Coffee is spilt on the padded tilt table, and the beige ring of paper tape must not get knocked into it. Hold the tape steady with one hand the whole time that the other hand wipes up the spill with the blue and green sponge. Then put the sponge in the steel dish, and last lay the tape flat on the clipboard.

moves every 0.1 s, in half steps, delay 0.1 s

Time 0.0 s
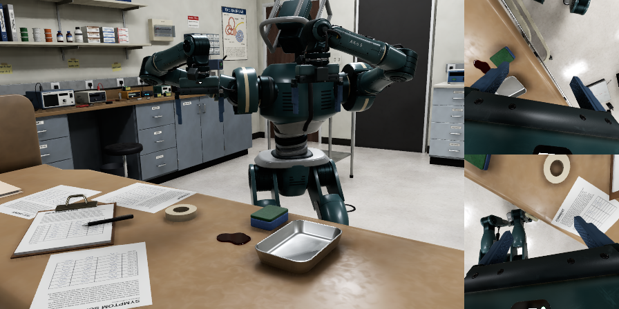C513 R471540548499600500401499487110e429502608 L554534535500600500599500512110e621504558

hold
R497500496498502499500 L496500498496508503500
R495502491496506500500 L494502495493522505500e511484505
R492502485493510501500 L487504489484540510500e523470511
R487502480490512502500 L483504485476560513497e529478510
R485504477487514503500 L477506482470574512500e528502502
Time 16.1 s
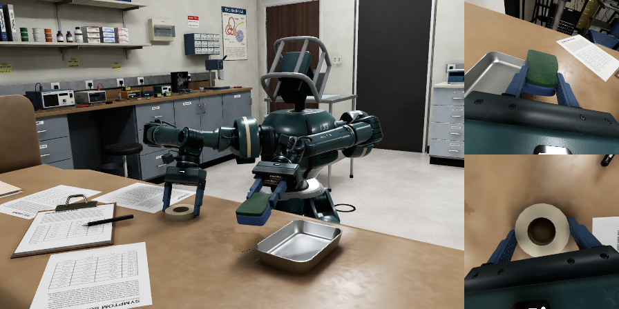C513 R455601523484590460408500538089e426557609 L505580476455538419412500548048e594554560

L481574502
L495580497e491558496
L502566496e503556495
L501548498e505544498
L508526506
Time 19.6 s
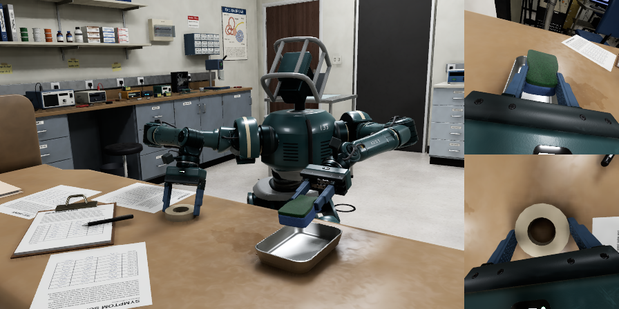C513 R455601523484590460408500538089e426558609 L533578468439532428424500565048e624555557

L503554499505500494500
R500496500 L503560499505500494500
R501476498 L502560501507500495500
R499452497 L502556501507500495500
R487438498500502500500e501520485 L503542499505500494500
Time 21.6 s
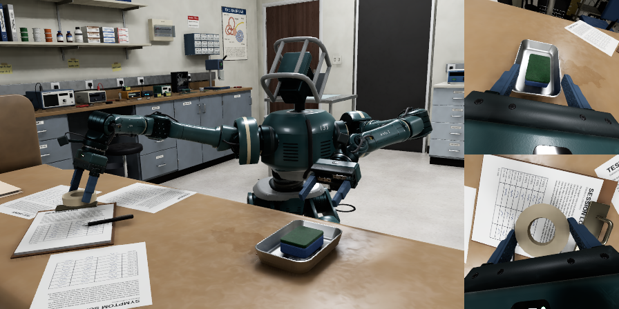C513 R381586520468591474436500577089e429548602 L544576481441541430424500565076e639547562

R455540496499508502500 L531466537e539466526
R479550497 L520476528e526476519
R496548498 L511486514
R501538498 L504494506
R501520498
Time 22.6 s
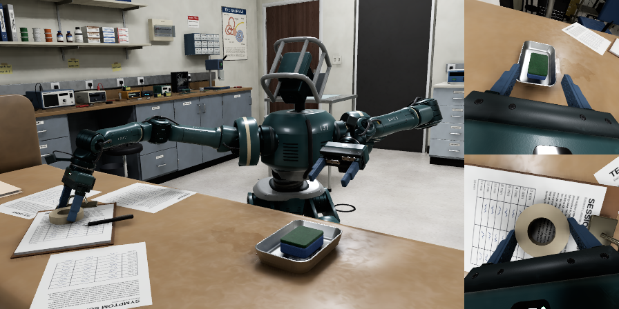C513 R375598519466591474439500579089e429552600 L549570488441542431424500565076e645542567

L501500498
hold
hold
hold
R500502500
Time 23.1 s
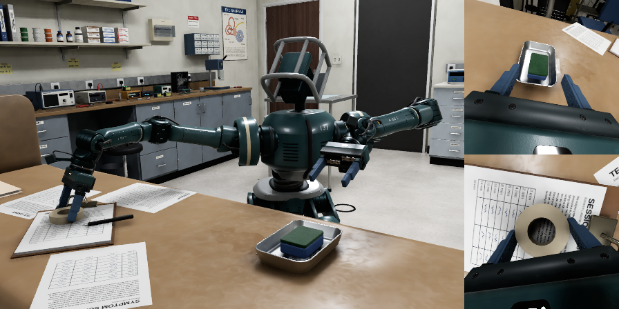C513 R375598519466591474439500579089e429552600 L549570487441542431424500565076e645542567

R500504500500500500516
hold
hold
hold
R500498500
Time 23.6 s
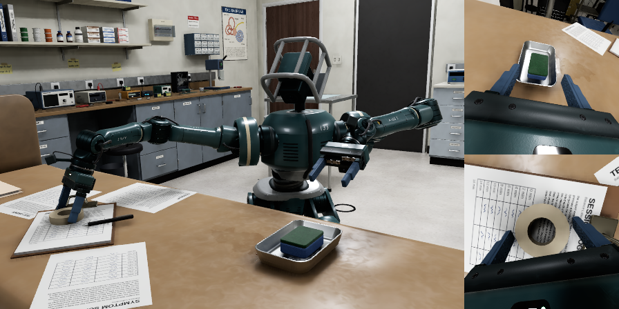C513 R375599519466591474439500579105e429552600 L549570487441542431424500565076e645542567

R500480500
R502456501
R508432506
R518418513
R531416524
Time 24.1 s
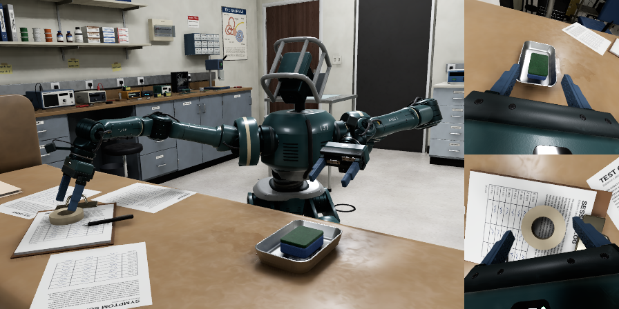C513 R377586521467591474439500579105e430547601 L549570487441542431424500565076e645542567

R540424533
R540438533
R533450527e496498527
R523466520
R516478512
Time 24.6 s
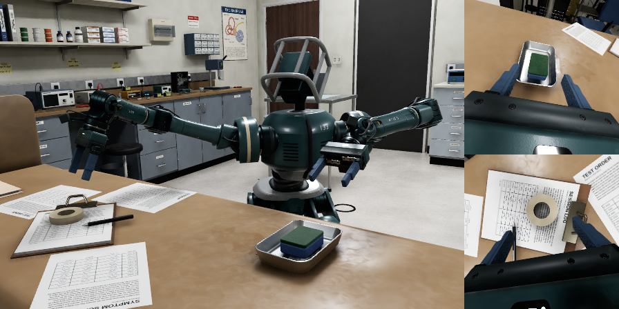C513 R386570528466591474439500579105e429545609 L549570487441542431424500565076e645542566

R510490507
hold
R500500500
hold
hold
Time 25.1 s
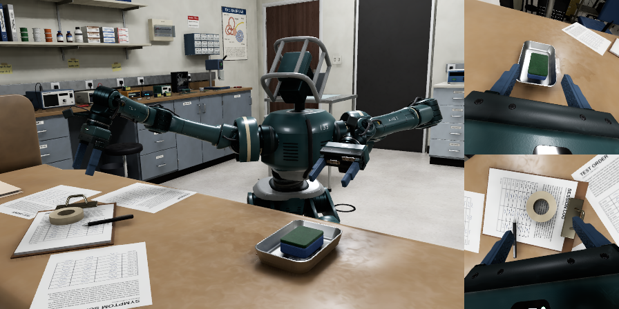C513 R387569529467591474439500579105e429545609 L549570487441542431424500565076e645542566

hold
hold
hold
hold
hold
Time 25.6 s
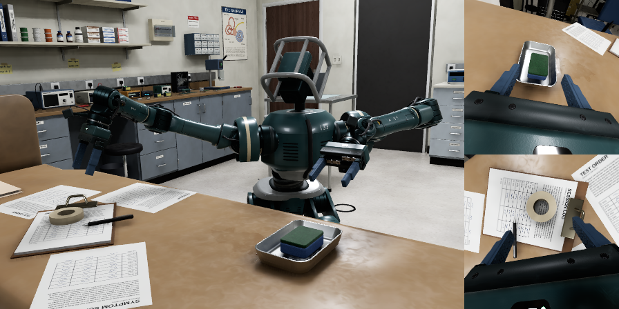C513 R387569529467591474439500579105e429545609 L550570487441542431424500565076e645542566

hold
hold
hold
hold
hold
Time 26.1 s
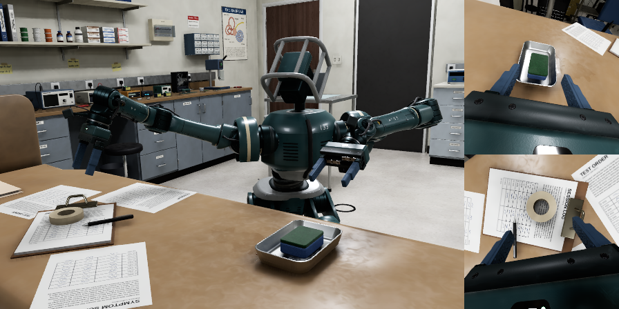C513 R387569529467591474439500579105e429545609 L549570487441542431424500565076e645542566

hold
hold
hold
hold
hold
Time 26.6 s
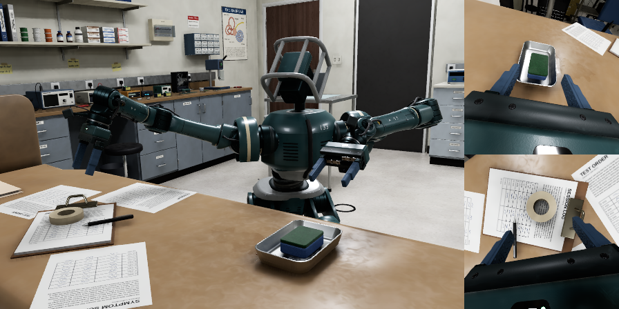C513 R387569529467591474439500579105e429545609 L549570487441542431424500565076e645542566

done
